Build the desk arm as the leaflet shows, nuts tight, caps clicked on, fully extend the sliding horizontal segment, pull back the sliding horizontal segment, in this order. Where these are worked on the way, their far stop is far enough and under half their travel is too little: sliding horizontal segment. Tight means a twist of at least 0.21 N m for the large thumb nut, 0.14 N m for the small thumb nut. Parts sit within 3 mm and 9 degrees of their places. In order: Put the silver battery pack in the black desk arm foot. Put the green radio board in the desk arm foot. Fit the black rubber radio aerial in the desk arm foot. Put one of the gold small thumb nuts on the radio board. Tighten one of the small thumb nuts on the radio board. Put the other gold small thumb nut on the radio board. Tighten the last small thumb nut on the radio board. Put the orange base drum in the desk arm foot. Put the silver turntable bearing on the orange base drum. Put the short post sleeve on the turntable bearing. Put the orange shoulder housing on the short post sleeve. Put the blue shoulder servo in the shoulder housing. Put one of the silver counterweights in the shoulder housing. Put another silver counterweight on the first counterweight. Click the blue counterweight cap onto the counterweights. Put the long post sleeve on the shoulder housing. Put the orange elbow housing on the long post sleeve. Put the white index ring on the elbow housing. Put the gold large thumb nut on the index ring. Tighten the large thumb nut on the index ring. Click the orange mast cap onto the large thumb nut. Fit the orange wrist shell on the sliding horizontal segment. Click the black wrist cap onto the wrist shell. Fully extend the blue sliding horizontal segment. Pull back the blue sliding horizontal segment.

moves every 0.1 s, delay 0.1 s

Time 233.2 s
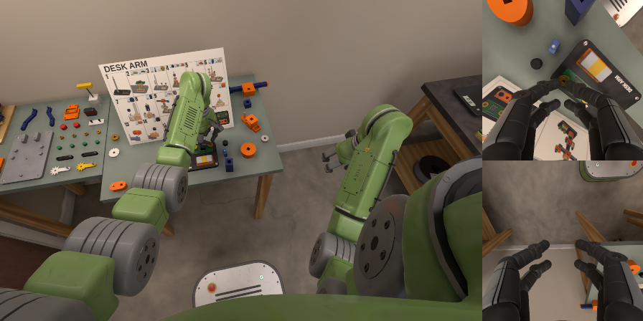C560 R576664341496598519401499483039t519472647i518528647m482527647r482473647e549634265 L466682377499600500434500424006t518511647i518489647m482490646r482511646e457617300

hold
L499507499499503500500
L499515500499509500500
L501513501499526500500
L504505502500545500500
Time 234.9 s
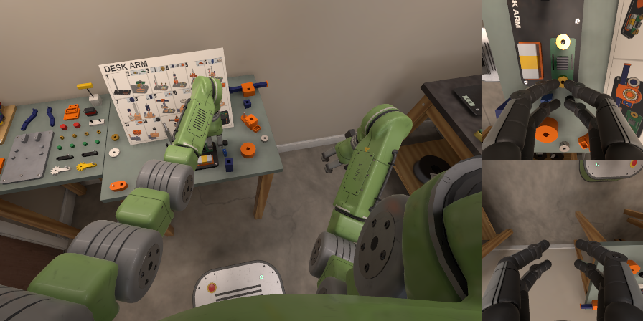C560 R576664342496598519401499483039t519472647i518528647m482527647r482473647e549634266 L475685376499600501504499600006t518509646i518487647m482490646r482511646e460615299

L496505491500558499500
L494505491500558500500t500504501
L492505493500559500500i500504499
L491505494500559499500t500502501
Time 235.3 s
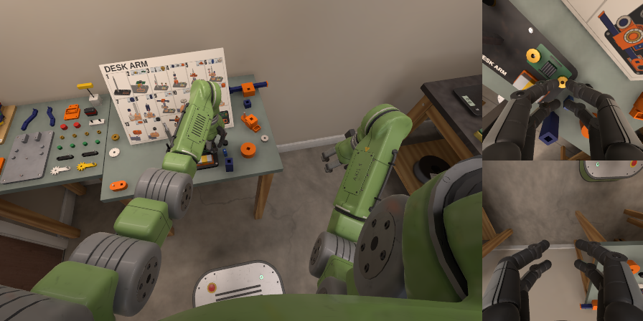C560 R576664342496598519401499483039t519472647i518528647m482527647r482473647e549634266 L474685372500600501575499566009t518512647i518487647m482490646r482511646e459617296

L491505496499558499500i500504499
L492504497499558499500t501500500i500504500
L492504498499559500500
L493503500499554500500t501499500
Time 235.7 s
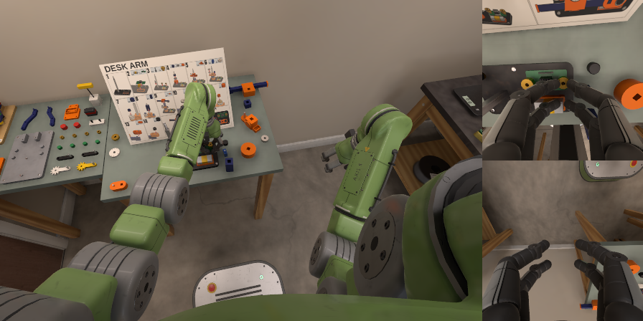C560 R576664342496598519401499483039t519472647i518528647m482527647r482473647e549634266 L470685370501600501600499491009t518513647i518488646m482490646r482511646e457616294

L496497499499533500500t500499500i500504500
L500490498499506499500t500498500i500504500
L504489497500477499500
L506493497500456500500i500502499
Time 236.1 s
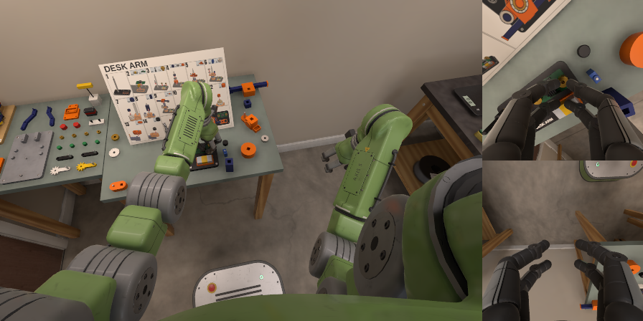C560 R576664341496598519401499483039t519472647i518528647m482527647r482473647e549634265 L469683369501600500591499459005t519512647i518491647m482490646r482511646e457615293

L508498497500445500500i500498500
L508498500500443500500
L507499502500443500500
L507500503500443500500
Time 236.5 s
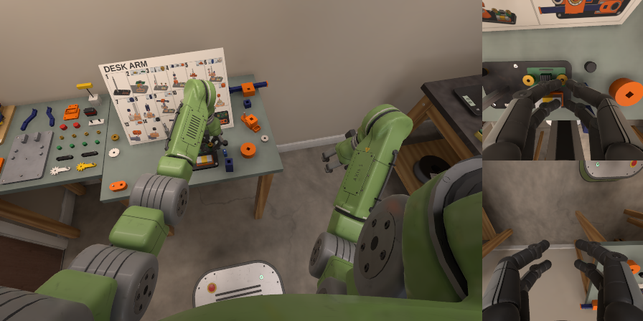C560 R576664342496598519401499483039t519472647i518528647m482527647r482473647e549634266 L473682370501600500594499533005t519511647i518490647m482490646r482511646e458617294

L507500504500442500500i500499500
L505499505500442500500
L503499506500443500500
L502500507500443500500
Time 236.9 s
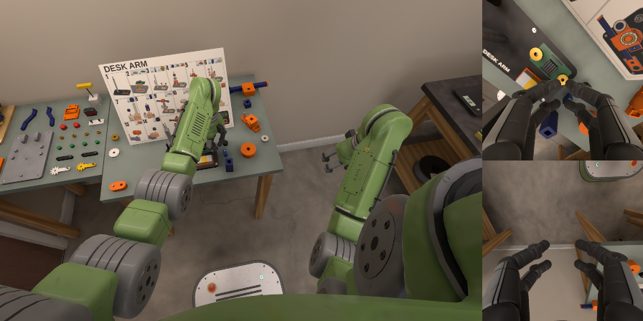C560 R576664341496598519401499483039t519472647i518528647m482527647r482473647e549634265 L475682373500600501540499591006t519511647i518489647m482490646r482511646e460616297

L500500508501443500500
L497499508501442500500
L495499506500442500500
L494499506500443500500
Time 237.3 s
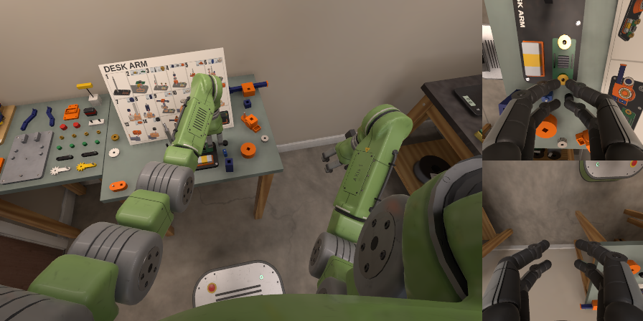C560 R576664341496598519401499483039t519472647i518528647m482527647r482473647e549634265 L475682377499600501461499592006t519511647i518489647m482490646r482511646e460614301

L493499505500443500500
L493498504501443500500
L492498502501443500500
L491499500500443500500
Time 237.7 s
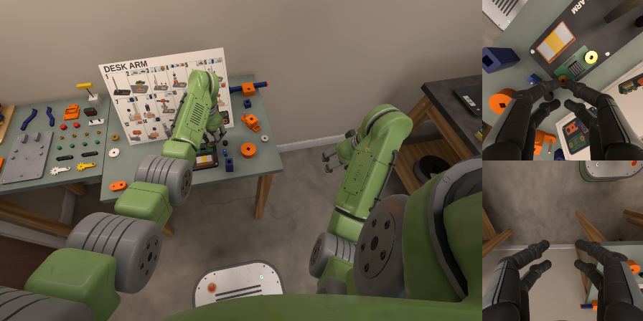C560 R576664341496598519401499483039t519472647i518528647m482527647r482473647e549634265 L471682380499600500407499536006t519511647i518489647m482490646r482511646e459613302

L490499499500443500500
L490499498500443500500
L491499495500443500500
L492499493500446500500
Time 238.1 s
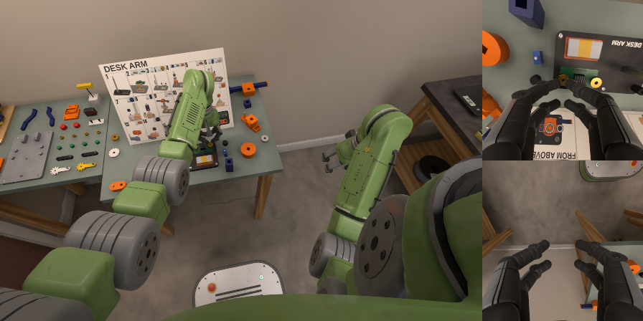C560 R576664341496598519401499483039t519472647i518528647m482527647r482473647e549634265 L467682379499600499410499457006t519511647i518489647m482490646r482511646e457615302

L495499495500465500500
L498500497500486500500
hold
hold
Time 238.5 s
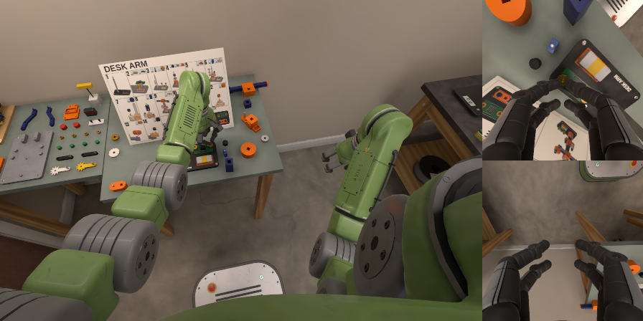C560 R576664341496598519401499483039t519472647i518528647m482527647r482473647e549634265 L465682377499600499435498424006t519511647i518489647m482490646r482511646e457616301

hold
L500507499501503500500
L500514500502509500500
L502512501501527500500
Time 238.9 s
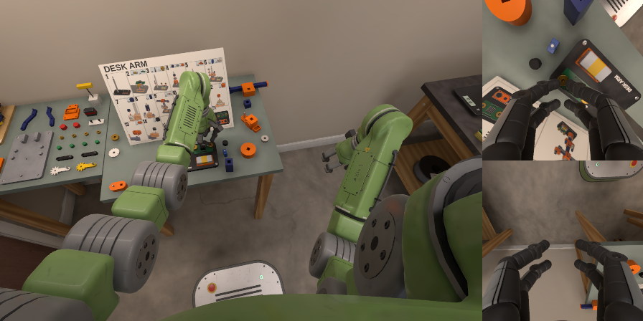C560 R576664341496598519401499483039t519472647i518528647m482527647r482473647e549634265 L466684377499600499433499426006t519511647i518489647m482490646r482511646e457617301

L505506502500546500500
L506506501500556500500
L507506500500558500500
L507505499500558500500t499500500i500498502
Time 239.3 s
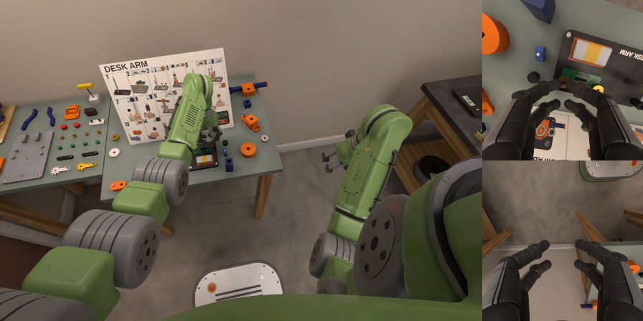C560 R576664342496598519401499483039t519472647i518528647m482527647r482473647e549634266 L468685380500600500402500480005t519511647i518490645m482490646r482511646e458614304

L508505497500558500500i500497502
L507505495500558500500
L506505492501558500500
L504505490501558500500i500496503
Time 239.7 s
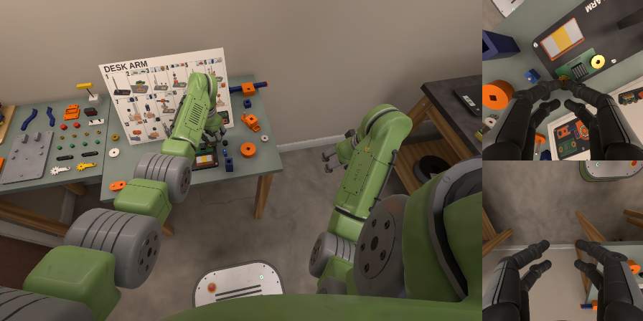C560 R576664342496598519401499483039t519472647i518528647m482527647r482473647e549634266 L473685380500600500418500557004t518510647i518490645m482490646r482511646e459613303

L503506489500558500500
L501506488500558500500i500495503
L499506488500558500500i500495503
L497506488500558500500
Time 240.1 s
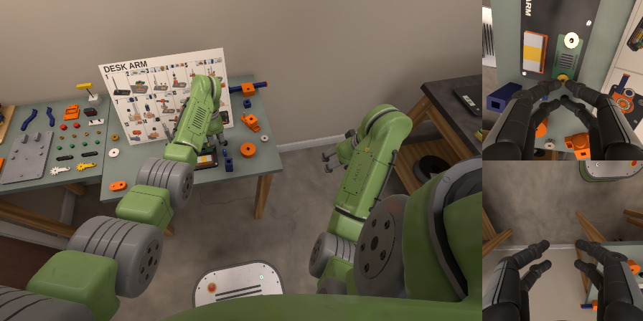C560 R576664342496598519401499483039t519472647i518528647m482527647r482473647e549634266 L475685377501600501485499599004t518511647i518491646m482490646r482511646e460615300

L496506489500558500500i500494503
L494506489500558500500i500493504
L492506490500558500500
L490506492500558500500i500492504
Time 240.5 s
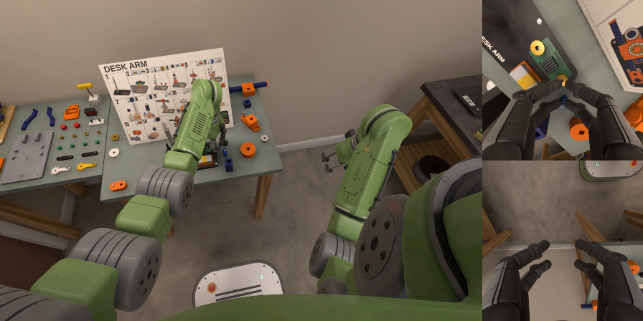C560 R576664342496598519401499483039t519472647i518528647m482527647r482473647e549634266 L475685372501600500561499579003t518511647i518492645m482490646r482511646e459617296

L489506494499558500500i500491504
L488506496499558500500i500490505
L489506497499559500500i500489505
L489506499499559500500i500488505
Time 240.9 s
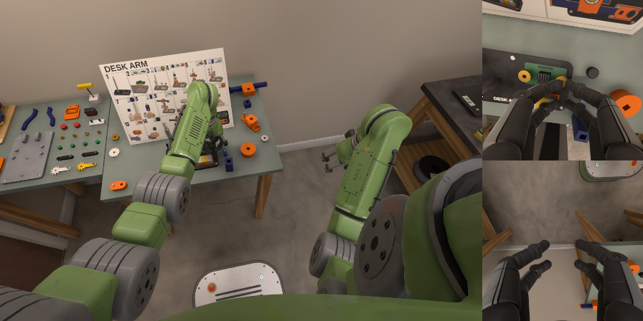C560 R576664342496598519401499483039t519472647i518528647m482527647r482473647e549634266 L472685370500600500599500511002t518511647i518493645m482490646r482511646e458617295

L490505500499554500500i500487505
L494498500499532500500i500486505
L498491498499506500500i500485506
L503491497500476500500
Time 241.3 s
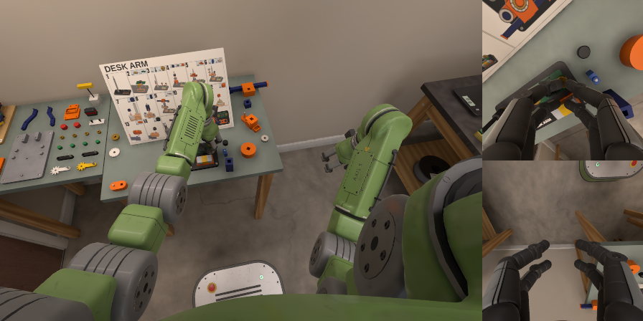C560 R576664342496598519401499483039t519472647i518528647m482527647r482473647e549634266 L469684370500600500589500454008t518511647i518487648m482490646r482511646e457616294

L507494497500454500500i500501499
L508498497500443500500i500508497
L508498500500441500500i500509496
L507499502500441500500
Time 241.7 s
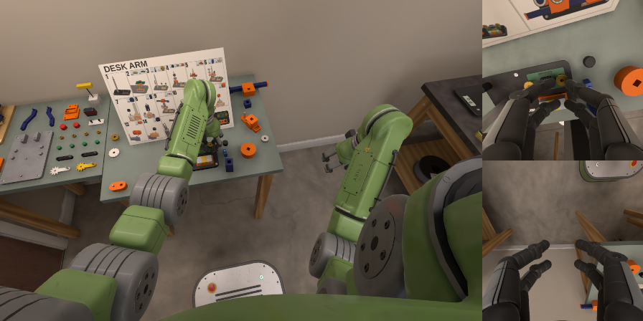C560 R576664341496598519401499483039t519472647i518528647m482527647r482473647e549634265 L472682369500600500599500515010t518511647i518485648m482490646r482511646e458617294

L507499504500441500500
L506499505500441500500
L505499506500441500500
L503499507501441500500
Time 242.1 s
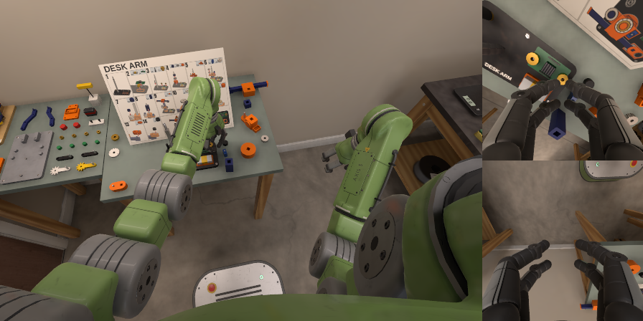C560 R576664341496598519401499483039t519472647i518528647m482527647r482473647e549634265 L475682372500600500555500584006t518511647i518488647m482490646r482511646e460616297

L501499507501441500500
L498499507500441500500
L496499507500441500500
L495500507500441500500
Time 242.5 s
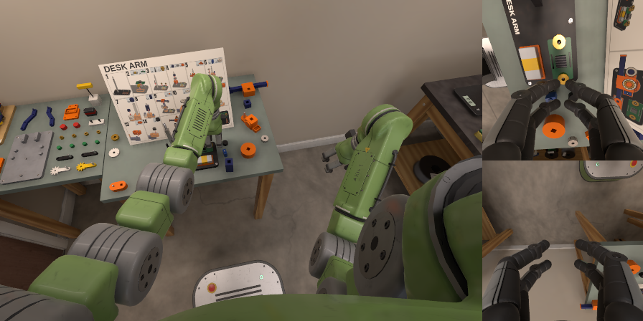C560 R576664341496598519401499483039t519472647i518528647m482527647r482473647e549634265 L475682376500600500475500597006t518511647i518488647m482490646r482511646e460615300

L495500506501445500500
L496499503501464500500
hold
hold
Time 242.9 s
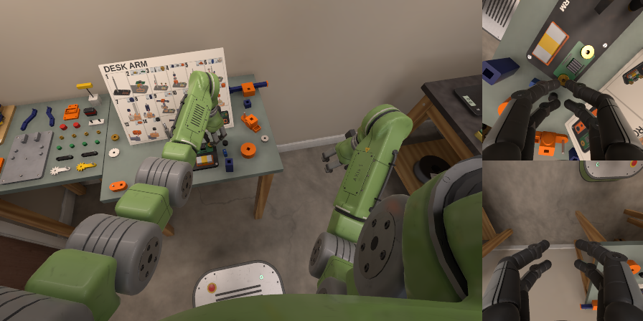C560 R576664341496598519401499483039t519472647i518528647m482527647r482473647e549634265 L473682379500600501423499564006t518511647i518488647m482490646r482511646e459614301

L499499499500500500500
hold
hold
L499499498t500503500i500498500m500497500r500503500
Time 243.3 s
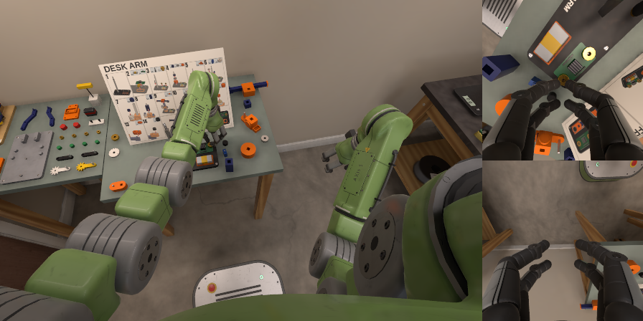C560 R576664341496598519401499483039t519472647i518528647m482527647r482473647e549634265 L473682379500600501422499563006t518511647i518488647m482490646r482511646e459614302

Lt500508500i500492500m500491500r500509500
L499501497t500509500i500492500m500491500r500509500
L499504498
L500506498t500502500i500497500
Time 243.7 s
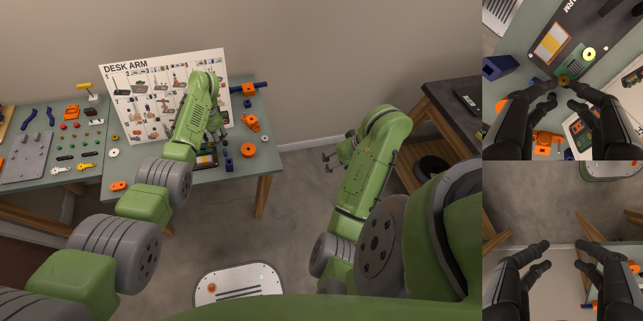C560 R576664341496598519401499483039t519472647i518528647m482527647r482473647e549634265 L473683379500600501422499563021t518519647i518482647m482482646r482518646e459614301

L500507499
L500506499
L500504498
hold
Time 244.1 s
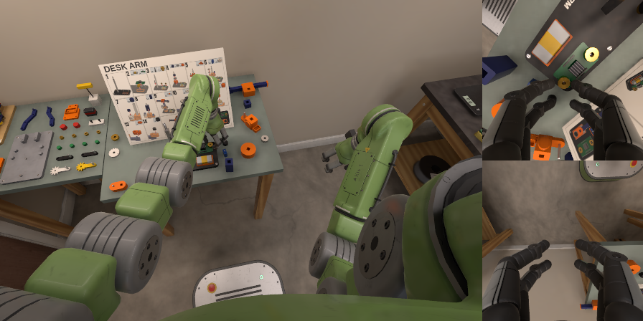C560 R576664341496598519401499483039t519472647i518528647m482527647r482473647e549634265 L473686379500600500422499563024t518520647i518480647m482480646r482520646e460614302

L499500498
hold
hold
L498501499t500494500i500505500m500504500r500496500
L498503500
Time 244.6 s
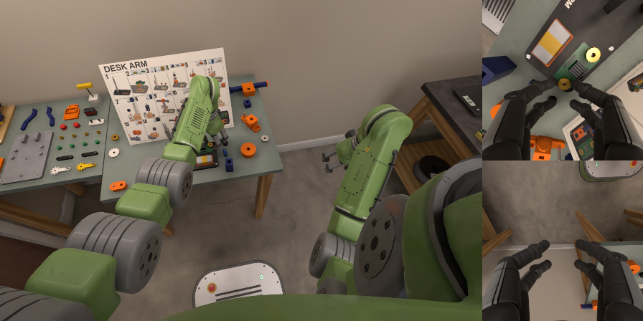C560 R576664341496598519401499483039t519472647i518528647m482527647r482473647e549634265 L473686378500600501423499563024t518520647i518480647m482480646r482520646e459614302

Lt500499500i500505500m500504500r500496500
L499501498500501500500i500501500m500505500r500496500
Lr500496500
L499500498501501500500m500505500r500496500
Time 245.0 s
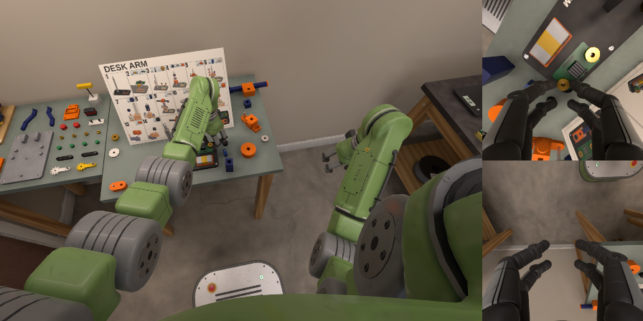C560 R576664341496598519401499483039t519472647i518528647m482527647r482473647e549634265 L473687379500600500423499564019t518518647i518483647m482486646r482515646e459614302

L499499499501502499500m500505500r500495500
L499499499500502499500m500505500
L499499499500503500500m500505500r500495500
L500499499500505500500m500505500r500495500
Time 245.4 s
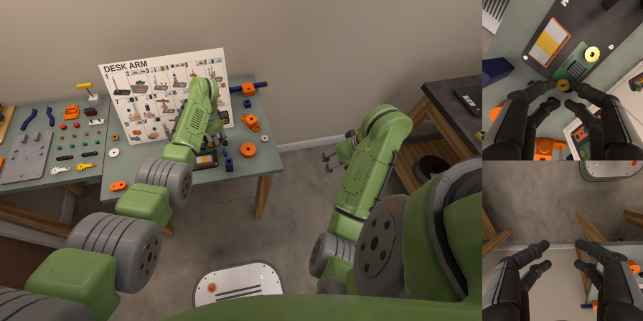C560 R576664341496598519401499483039t519472647i518528647m482527647r482473647e549634265 L473687379500600501424500566019t518518647i518483647m482491647r482510646e459614302

L500499498500509500500m500504500r500495500
L500499498500512500500t500492497i500510496m500508496r500492496
L500499497500514500500t500480491i500528486m500525484r500476485
L500499497500515500500t500471484i500542474m500538471r500463472
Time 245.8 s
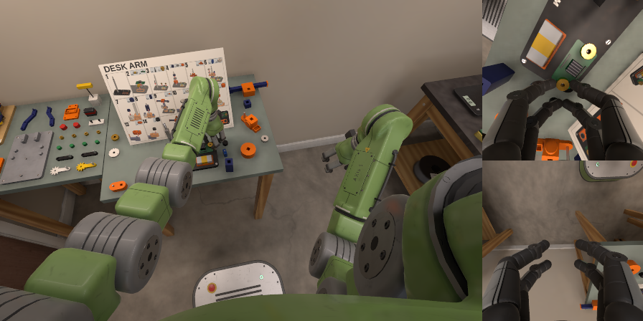C560 R576664341496598519401499483039t519472647i518528647m482527647r482473647e549634265 L473687378500600501434500575016t518516646i518484646m482495646r482506646e459614302

L500499497501515500500t500469482i500544470m500540468r500461468
L501499497501514500500r500461469
L501499497500513500500
L501499498500511500500
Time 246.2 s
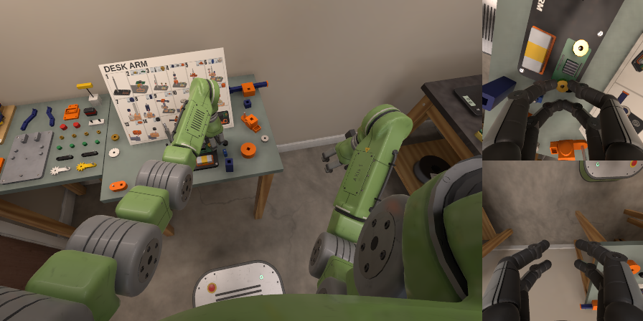C560 R576664341496598519401499483039t519472647i518528647m482527647r482473647e549634265 L474687378500600501451499587013t519514645i518485646m482496645r482505645e460615301

Li500543471
L501499499500502500500
hold
hold
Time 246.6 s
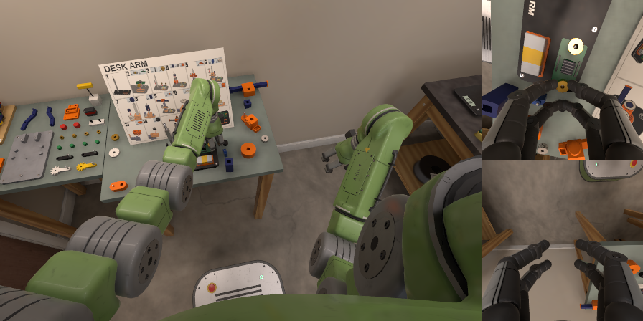C560 R576664342496598519401499483039t519472647i518528647m482527647r482473647e549634265 L474687377500600501457499590012t519514645i518485646m482496645r482505645e460615301

L501499498500506500500
L502499498500510500500
L502499498500511499500
L502499497500510499500
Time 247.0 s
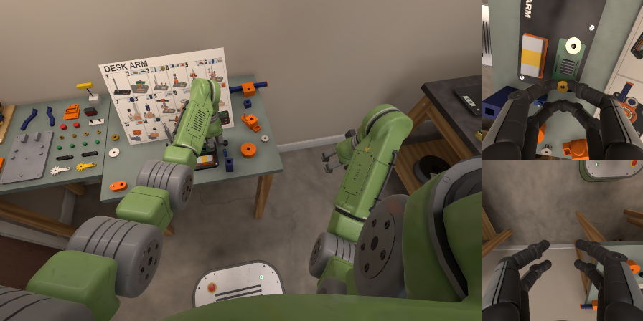C560 R576664341496598519401499483039t519472647i518528647m482527647r482473647e549634265 L474687377500600500465500594012t519514645i518485646m482496645r482505645e460615300

hold
hold
L502499499501501500500
hold
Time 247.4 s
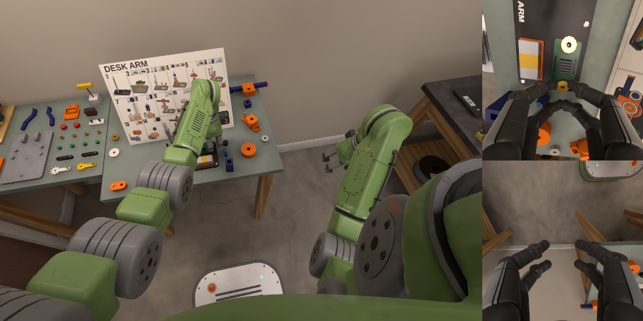C560 R576664341496598519401499483039t519472647i518528647m482527647r482473647e550634265 L474687376501600500472500596012t519514645i518486646m482496645r482505645e460616300

hold
L502499498500505500500
L503499497500510500500
L503499497500511499500
